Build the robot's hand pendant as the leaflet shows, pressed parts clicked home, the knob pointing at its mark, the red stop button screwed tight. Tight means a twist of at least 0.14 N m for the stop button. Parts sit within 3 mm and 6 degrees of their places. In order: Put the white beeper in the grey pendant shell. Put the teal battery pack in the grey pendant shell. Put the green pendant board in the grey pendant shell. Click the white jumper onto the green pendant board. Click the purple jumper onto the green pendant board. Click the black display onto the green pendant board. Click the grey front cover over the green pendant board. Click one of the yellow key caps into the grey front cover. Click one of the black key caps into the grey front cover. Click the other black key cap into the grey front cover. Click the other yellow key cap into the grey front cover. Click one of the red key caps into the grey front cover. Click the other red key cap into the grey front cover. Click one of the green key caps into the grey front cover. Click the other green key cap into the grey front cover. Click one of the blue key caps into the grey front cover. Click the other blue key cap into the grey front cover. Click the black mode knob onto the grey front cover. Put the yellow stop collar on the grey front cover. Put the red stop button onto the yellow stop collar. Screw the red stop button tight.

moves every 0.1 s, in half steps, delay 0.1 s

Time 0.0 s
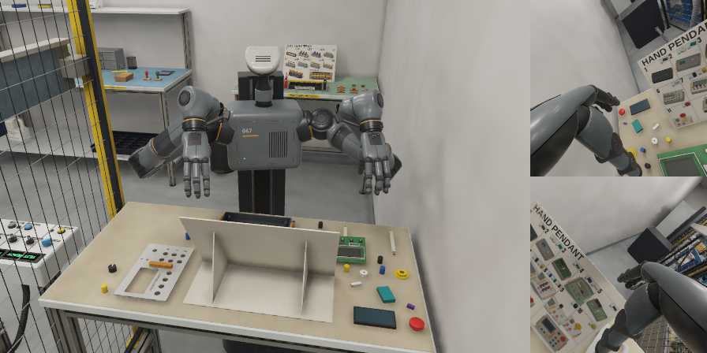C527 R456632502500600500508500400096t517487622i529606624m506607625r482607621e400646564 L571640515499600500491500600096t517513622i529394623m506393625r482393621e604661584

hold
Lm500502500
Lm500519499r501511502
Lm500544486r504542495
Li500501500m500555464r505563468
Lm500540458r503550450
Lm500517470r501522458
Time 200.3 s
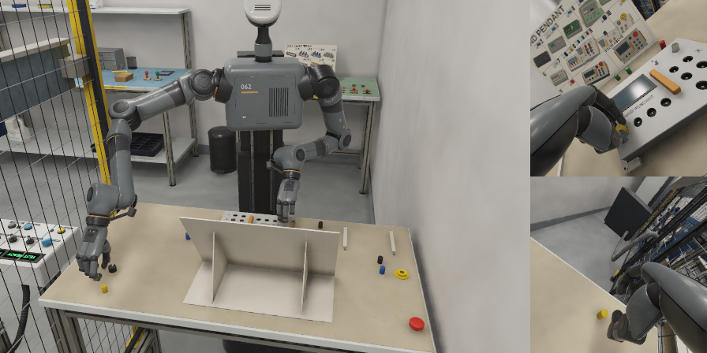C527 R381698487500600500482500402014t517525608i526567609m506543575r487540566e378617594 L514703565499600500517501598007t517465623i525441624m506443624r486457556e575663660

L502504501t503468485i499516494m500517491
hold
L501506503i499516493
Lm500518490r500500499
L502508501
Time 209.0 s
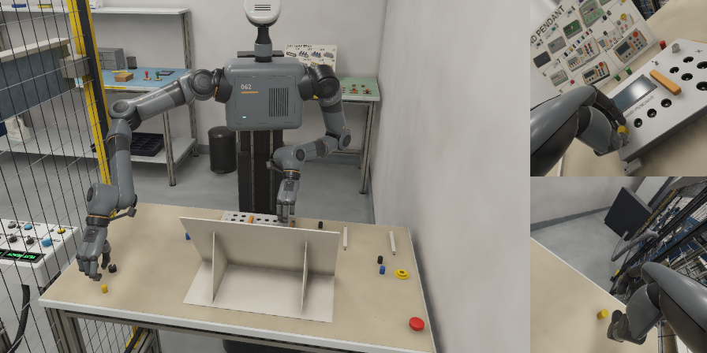C527 R381698487500600500482500402014t517525608i526567609m506543575r487540566e378617594 L514703565499600500517500598012t516468623i525439625m506440624r487458557e575664660

Lt501506500r500501505
Lt501502500m500497500r500501505
Lr500501504
Lr500500503
hold
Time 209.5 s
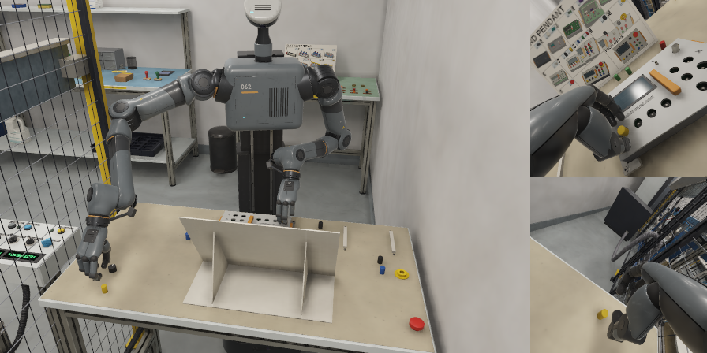C527 R381698487500600500482500402014t517525608i526567609m506543575r487540566e378617594 L514703565499600500517500598029t517476623i526430625m506431624r487460565e575664660

Lr500500501
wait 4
L500502500
hold
hold
hold
L501502503t500496500i500504500m500504500
Lm500505500
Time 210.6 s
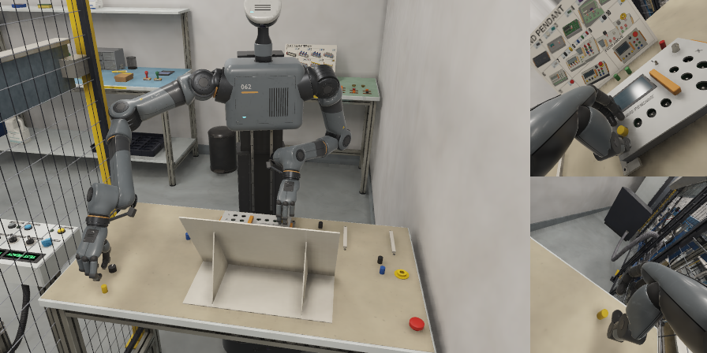C527 R381698487500600500482500402014t517525608i526567609m506543575r487540566e378617594 L514703565499600500517500598029t517476623i526430625m506431624r487460566e575664660

Li500505500m500505500
Lt500497500i500505500m500505500
Li500505500m500505500
Lt500497500i500505500m500505500
Lt500497500i500505500m500505500
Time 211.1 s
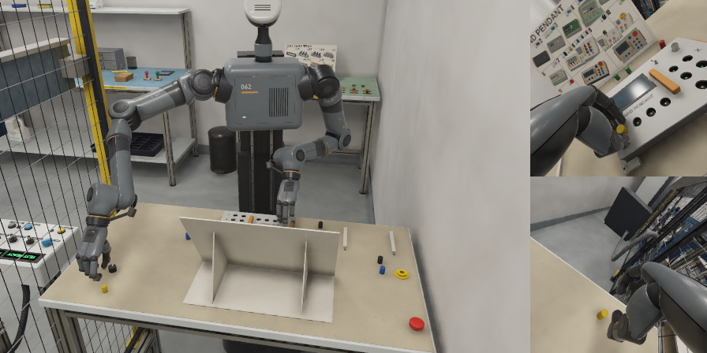C527 R381698487500600500482500402014t517525608i526567609m506543575r487540566e378617594 L514703565499600500517500598016t517471623i525438625m506439625r487460566e575663660

Lt500497500i500505500m500505500
Lt500497501i500500499m500501500
Lt500497500i500499499
Lt500497499i500504499m500503499
Lt501489496i499509498m500508497r500500498
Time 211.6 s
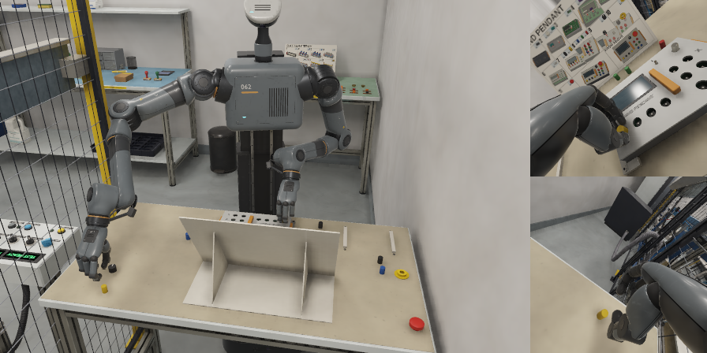C527 R381698487500600500482500402014t517525608i526567609m506543575r487540566e378617594 L514703565499600500517500598010t517468624i525440624m506442625r487460566e575663660

Lt501486495i499511497m500510496r500500497
Lt501486495r500500497
Lt501485495i499510497r500500497
Lt502484495m500508496r500500497
Lr500500497
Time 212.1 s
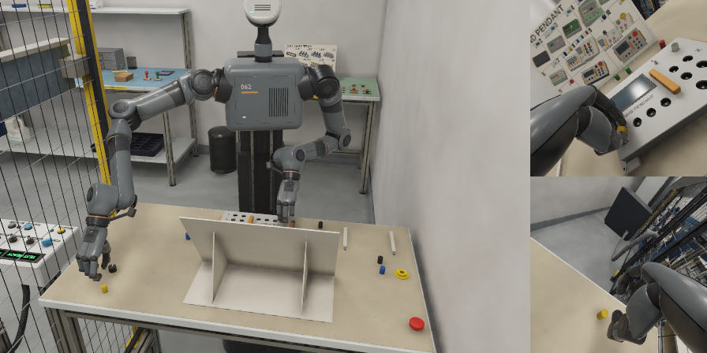C527 R381698487500600500482500402014t517525608i526567609m506543575r487540566e378617594 L514704565499600500517500598007t517467623i524443625m506444624r487460562e575663660

Lt502483494m500509496r500500497
Li499510496
L502498501t502482494r500499498
L502494501r500499498
L500494500t502481493i499511496m500509495
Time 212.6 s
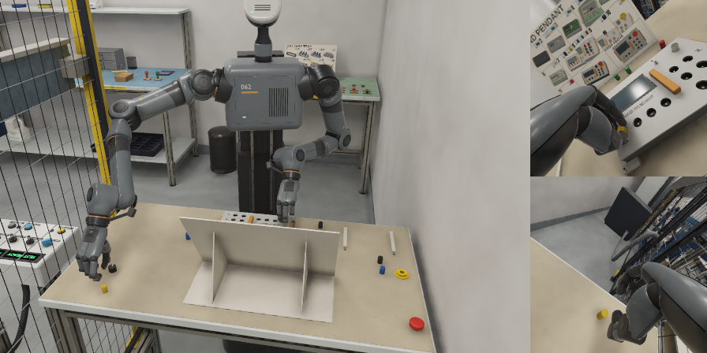C527 R381698487500600500482500402014t517525608i526567609m506543575r487540566e378617594 L514703565499600500517500598006t517467623i524443625m506444625r487459558e575663660

Lt503479492i499512495m500510494r500499499
hold
Lr500499499
L500494500r500499499
Lt502484494i499509497m500508496
L499498502t501494499i500503499m500503499
Lt500501500i500499500m500499500r500501501
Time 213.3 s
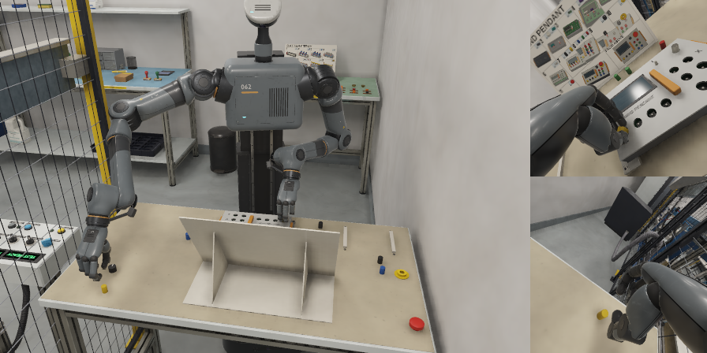C527 R381698487500600500482500402014t517525608i526567609m506543575r487540566e378617594 L514703565499600500517500598006t517467623i524443625m506444624r486457556e575664660

L499490502t500501500
L502480501t500499500i500501500m500501500
L508470501500502500500t500500499i500499500m500499500e512498492
L522466501500504500500t500503500i500496500m500495500r500501504
L543480501500510500500t500508501i501491500m500490500r500501505
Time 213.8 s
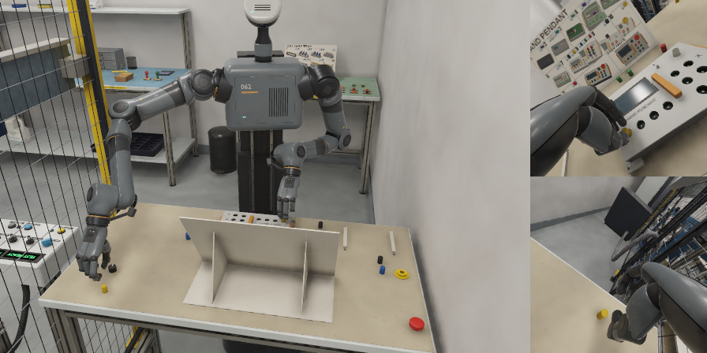C527 R381698487501600500482500402014t517525608i526567609m506543575r487540566e378617594 L515699566499600499518501598008t517468623i524442625m506443625r487458557e576663659

L562498503502514501500t500502501i500496500m500495500r500501506
L572504505502516501500t500505500i501493500m500493500r500500505
L576502507500516500500t500501500i500498500m500498500r500500504
L576502507500516500500t500505500i501494500m500494500
L575504504500516500500t500501500i500498500m500498500
